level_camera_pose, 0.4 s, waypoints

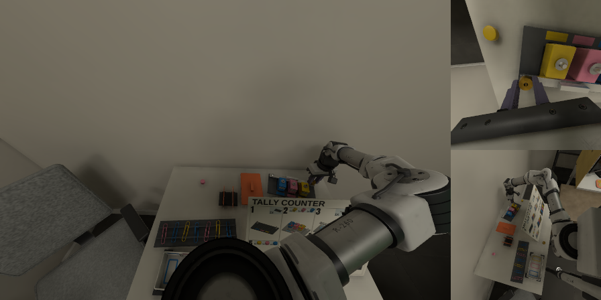R 442 647 423, 0 100 0, -100 0 -10, 27. Base. Camera 692, 0 71 71, 100 0 0
R611662356500600500400500490027 B500500500

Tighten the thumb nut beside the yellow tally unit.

R610662356500600500400500490042
